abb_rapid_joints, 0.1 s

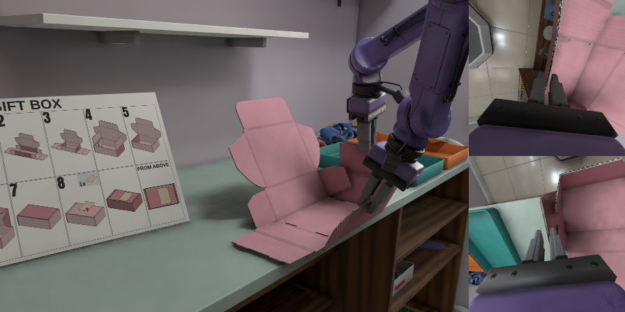R joints 150 -12 15 94 10 -67 42, 512 -129 947, 0 -18 -98, -1 98 -18, 16. L joints 153 -7 37 128 -73 -29 27, 414 50 866, 41 1 -91, 91 1 41, 14. Torso joints 680. Base. Camera 50 878 1166, 64 -73 -23, -75 -67 2
T_ROB_R: MoveAbsJ [149.8,-12.1,15.0,93.9,9.7,-67.3,41.5], vmax, fine, tool0;
T_ROB_R: g_MoveTo 16.2;
T_ROB_L: MoveAbsJ [153.1,-7.3,37.0,128.4,-72.8,-28.8,27.1], vmax, fine, tool0;
T_ROB_L: g_MoveTo 13.7;
Set_torso [680.5];
Set_base [0.0,0.0,0.0];

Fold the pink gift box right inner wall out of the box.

T_ROB_R: MoveAbsJ [148.1,-11.9,15.7,93.6,6.7,-66.8,43.7], vmax, fine, tool0;
T_ROB_L: MoveAbsJ [153.1,-7.0,37.0,128.4,-72.5,-29.0,26.7], vmax, fine, tool0;
